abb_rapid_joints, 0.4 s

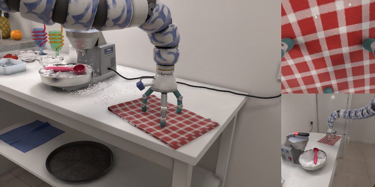R joints -5 4 30 17 57 -30 -46, 591 -510 16, 0 0 -100, 85 53 0, 125, tips 0 -71 147, 61 35 146, -61 35 146. Torso joints 833. Camera -137 -893 406, 78 51 -36, 56 -83 3
MoveAbsJ [-5.1,4.2,29.6,16.9,57.0,-30.2,-45.9], vmax, fine, tool0;
g_MoveTo 125.1;
Set_thumb [0.0,-70.7,147.0];
Set_index [60.8,35.4,146.4];
Set_middle [-61.1,35.3,146.4];
Set_torso [833.0];

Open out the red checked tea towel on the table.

MoveAbsJ [-3.5,4.9,30.2,15.2,57.2,-29.7,-66.8], vmax, fine, tool0;
g_MoveTo 124.2;
Set_thumb [0.0,-70.8,147.3];
Set_index [60.8,34.4,147.3];
Set_middle [-61.2,35.1,146.4];
